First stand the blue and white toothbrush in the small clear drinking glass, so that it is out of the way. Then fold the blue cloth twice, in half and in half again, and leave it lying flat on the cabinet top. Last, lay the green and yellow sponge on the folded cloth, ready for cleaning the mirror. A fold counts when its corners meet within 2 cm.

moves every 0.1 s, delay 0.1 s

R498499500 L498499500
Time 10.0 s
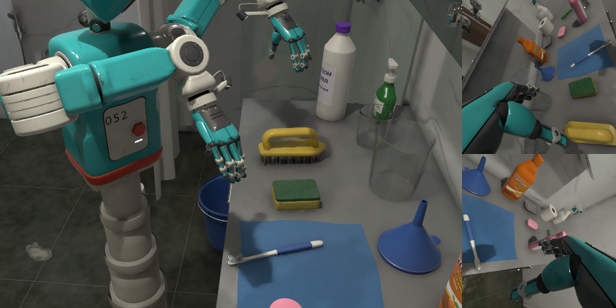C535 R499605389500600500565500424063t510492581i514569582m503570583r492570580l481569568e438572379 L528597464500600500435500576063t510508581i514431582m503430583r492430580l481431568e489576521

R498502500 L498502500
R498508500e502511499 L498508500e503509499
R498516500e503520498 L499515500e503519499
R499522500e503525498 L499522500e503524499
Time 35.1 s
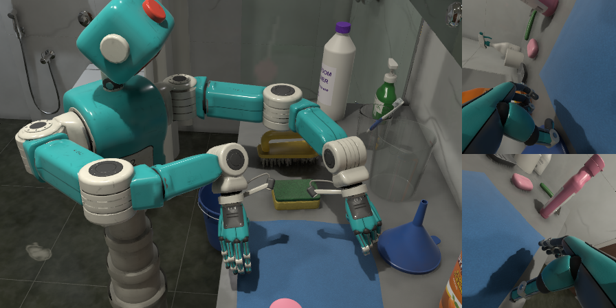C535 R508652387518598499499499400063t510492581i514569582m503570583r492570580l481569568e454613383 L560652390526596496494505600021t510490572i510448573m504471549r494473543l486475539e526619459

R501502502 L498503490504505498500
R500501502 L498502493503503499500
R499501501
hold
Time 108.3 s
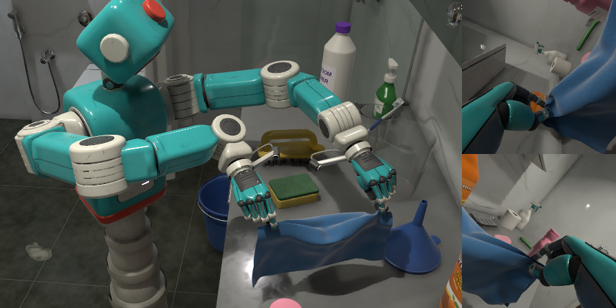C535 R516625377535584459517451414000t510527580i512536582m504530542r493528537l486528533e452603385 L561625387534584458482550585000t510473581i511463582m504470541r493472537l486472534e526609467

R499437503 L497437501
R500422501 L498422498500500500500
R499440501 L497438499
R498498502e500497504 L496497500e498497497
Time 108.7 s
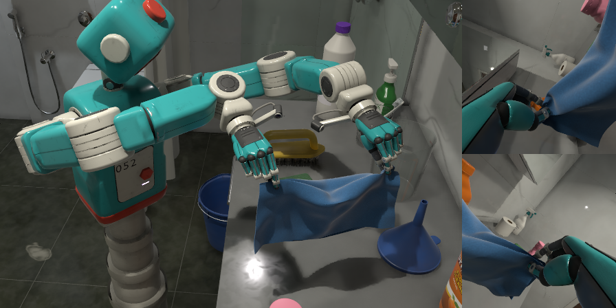C535 R517603380535584459516451414000t510527580i512536582m504530542r493528537l486528533e452592391 L561603389534584458482549585000t510473581i511463582m504470541r493472537l486472534e524601463

R498552502 L497553501
R498576502 L498578502
R498551502 L496554502
R498483500500500500500 L495486501
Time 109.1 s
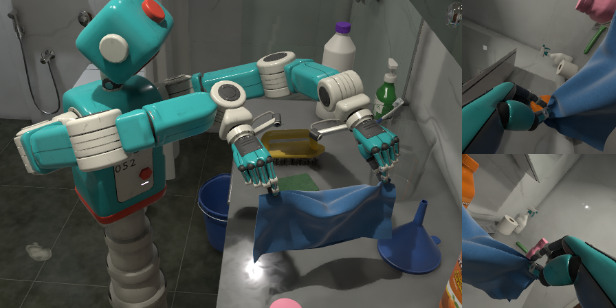C535 R517616380535584459517451414000t510527580i512536582m504530542r493528537l486528533e452596389 L560616389534584458482549585000t510473581i511463582m504470541r493472537l486472534e525606467

R498425499 L495427500
R497426500 L494427501
R497496499 L496497502e499498497
R499563496 L501563503e510523518
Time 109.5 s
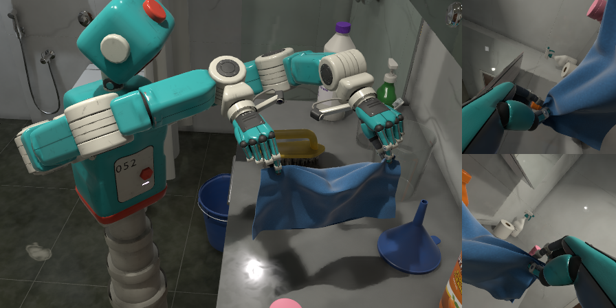C535 R517599380535584459516451414000t510527580i512536582m504530542r493528537l486528533e451589394 L559599389534584458482549585000t510473581i511463582m504470541r493472537l486472534e523600463

R499587496 L502586503e511532520
R497557499 L498557502
R496520501 L495520502
hold
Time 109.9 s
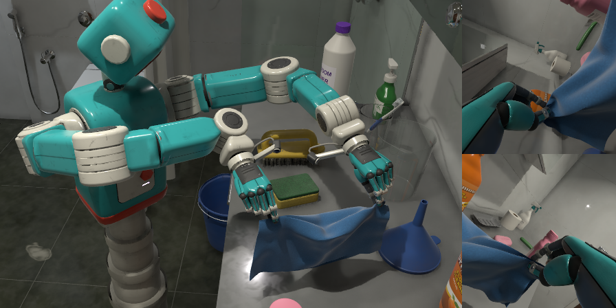C535 R517625379535584459517451414000t510527580i512536582m504530542r493528537l486528533e453600387 L561626390533584458482549585000t510473581i511463582m504470541r493472537l486472534e526609470

R497499501
hold
hold
hold
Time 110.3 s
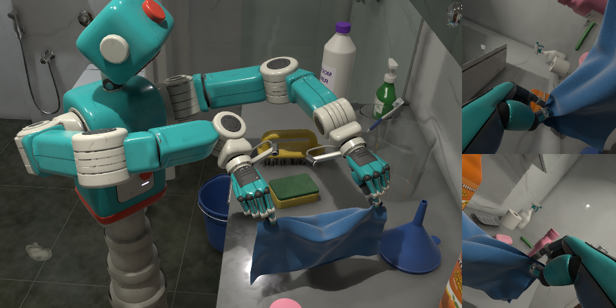C535 R516625379535584458517451414000t510527580i512536582m504530542r493528537l486528533e453600387 L560626390534584458482549585000t510473581i511463582m504470541r493472537l486472534e526609470

hold
L499499499
hold
hold
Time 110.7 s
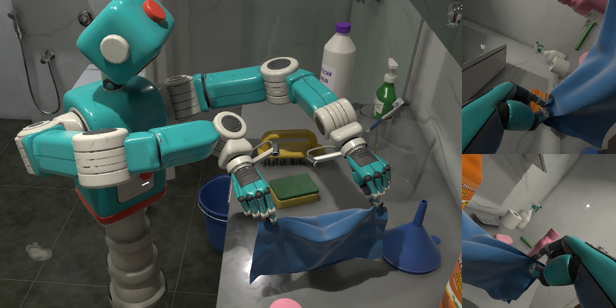C535 R517625379535584459517451414000t510527580i512536582m504530542r493528537l486528533e453600387 L561626390534584458482549585000t510473581i511463582m504470541r493472537l486472534e526609470

hold
hold
hold
hold
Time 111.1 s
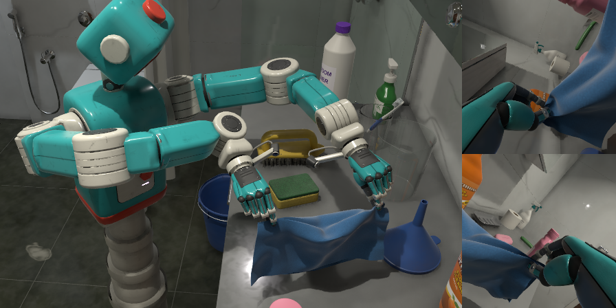C535 R517625379535584459517451414000t510527580i512536582m504530542r493528537l486528533e453600387 L561626390534584458482549585000t510473581i511463582m504470541r493472537l486472534e526609469

hold
hold
hold
hold
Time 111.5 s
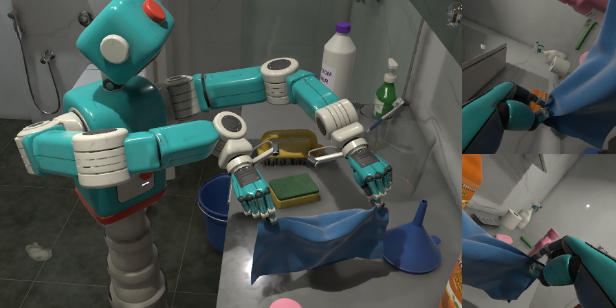C535 R517625379535584459517451414000t510527580i512536582m504530542r493528537l486528533e453600387 L561626390534584458482549585000t510473581i511463582m504470541r493472537l486472534e526609469

hold
hold
hold
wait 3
R497493506 L496493506
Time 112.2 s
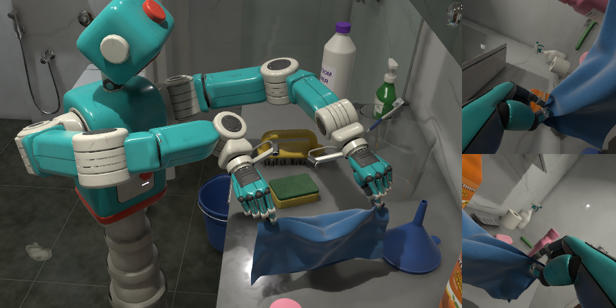C535 R517625379535584459517451414000t510527580i512536582m504530542r493528537l486528533e453600387 L561626390534584458482549585000t510473581i511463582m504470541r493472537l486472534e526609469

R496487513 L496486511
R494483517 L494481515
R493482518 L494481516
R494484515 L494484514
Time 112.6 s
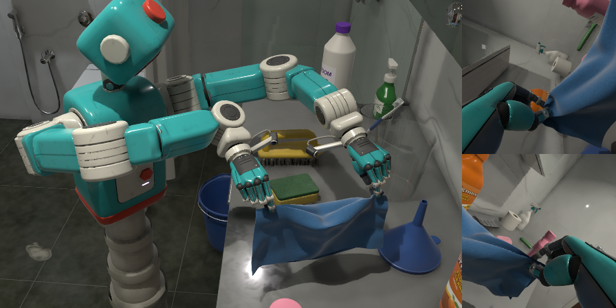C535 R516622382535584459517451414000t510527580i512536582m504530542r493528537l486528533e453598389 L560622392534584458482549585000t510473581i511463582m504470541r493472537l486472534e526608473

R494488514 L494487514
R492492527 L491492527
R491495535 L489497532
R501499496 L497499492
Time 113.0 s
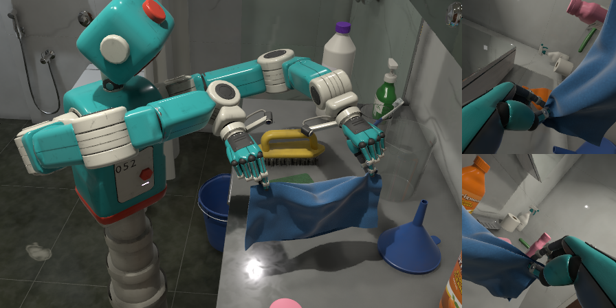C535 R513616391535584459517451414000t510527580i512536582m504530542r493528537l486528533e454594393 L558616401534584458482549585000t510473581i511463582m504470541r493472537l486472534e525608480

R513503446 L507498441e503487438
R509504451 L503500449e501489452
R496501500 L494499502e500500506
R488497543 L490497546e499507543
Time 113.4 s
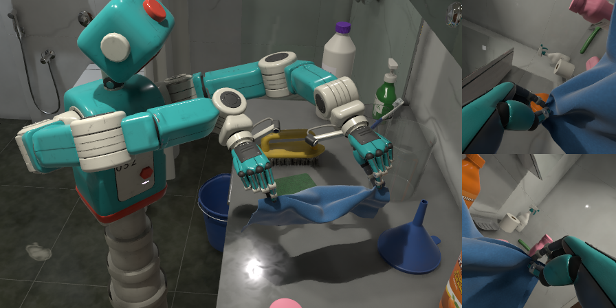C535 R517617381534584459516452414000t510527580i512536582m504530542r493528537l486528533e452596389 L559616389533585459482549585000t510473581i511463582m504470541r493472537l486472534e525605468

R487496554 L489499556
R496499512 L497501516
R507501456 L509500461
R509502436 L511499440
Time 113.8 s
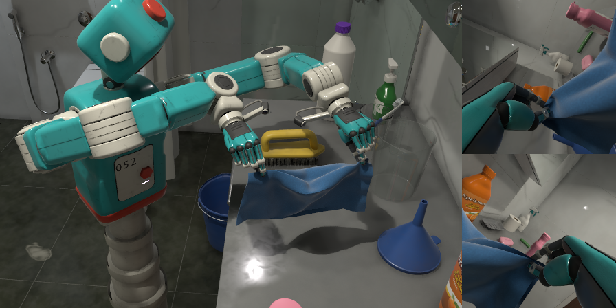C535 R513616396535584458517450415000t509527580i512536582m504530542r493528537l486528533e455594394 L557615405534584457482550585000t510473581i511463582m504470541r493472537l486472534e525608482

R500500479 L500499480
R492498525 L491497524
R492497533 L491497531
L495499513
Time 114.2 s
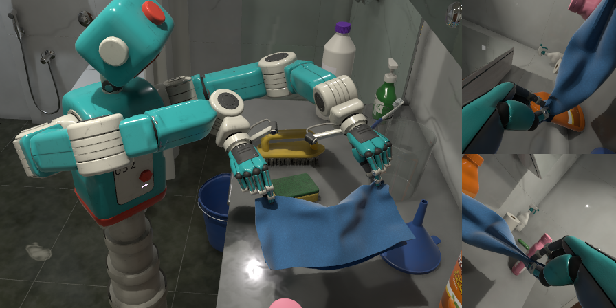C535 R515616385535584459517451414000t509527580i512536582m504530542r493528537l486528533e453594391 L559615395534585459482549585000t510473581i511463582m504470541r493472537l486472534e525607475

hold
hold
hold
hold
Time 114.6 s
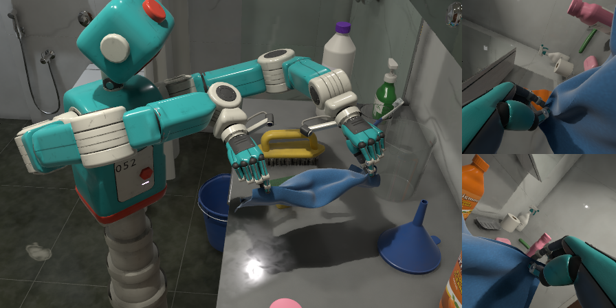C535 R514616388535584459517451414000t509527580i512536582m504530542r493528537l486528533e453594391 L558615397534584458482549585000t510473581i511463582m504470541r493472537l486472534e525607476

hold
hold
hold
R498500500
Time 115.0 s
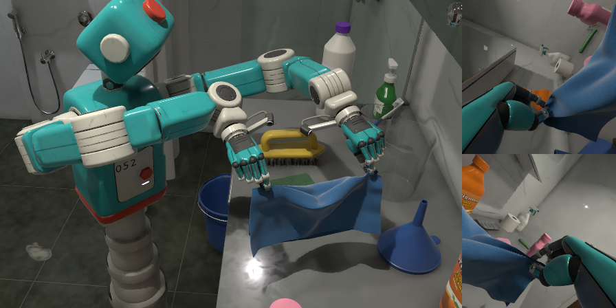C535 R514616388535584458517451414000t509527580i512536582m504530542r493528537l486528533e453594391 L558615398534584458482549585000t510473581i511463582m504470541r493472537l486472534e525607477

hold
R498499501
hold
hold
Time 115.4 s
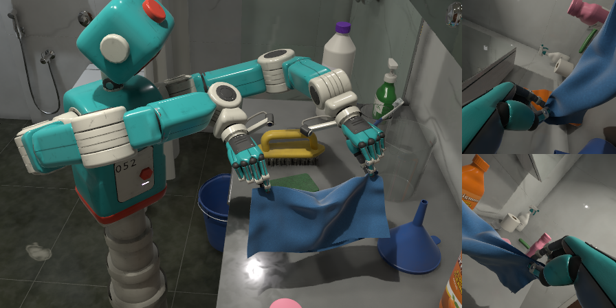C535 R514616388535584459517451414000t509527580i512536582m504530542r493528537l486528533e453594391 L558615398534584458482549585000t510473581i511463582m504470541r493472537l486472534e525607477

hold
hold
hold
hold
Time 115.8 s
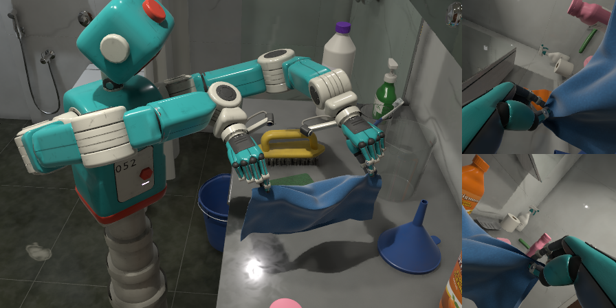C535 R514616388535584459517451414000t509527580i512536582m504530542r493528537l486528533e453594391 L558615398534584458482549585000t510473581i511463582m504470541r493472537l486472534e525607477

hold
hold
hold
hold
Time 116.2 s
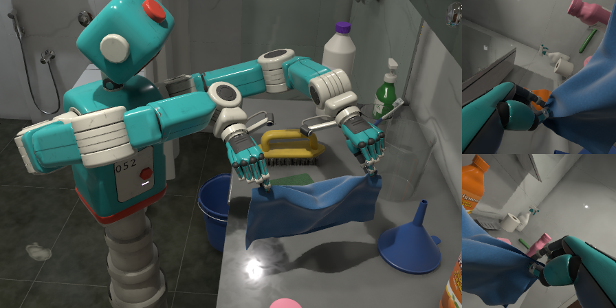C535 R514616388535584459517451414000t509527580i512536582m504530542r493528537l486528533e453594391 L558615398534584458482549585000t510473581i511463582m504470541r493472537l486472534e525607477

hold
hold
hold
hold
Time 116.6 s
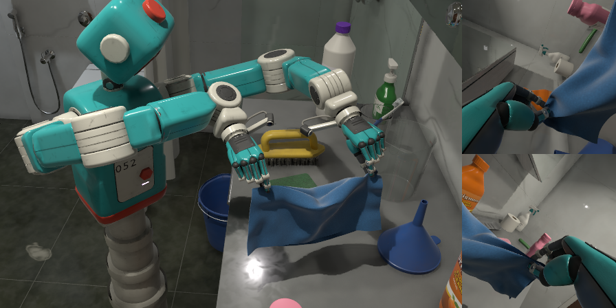C535 R514616388535584459517451414000t509527580i512536582m504530542r493528537l486528533e453594391 L558615398534584458482549585000t510473581i511463582m504470541r493472537l486472534e525607477

hold
hold
hold
hold
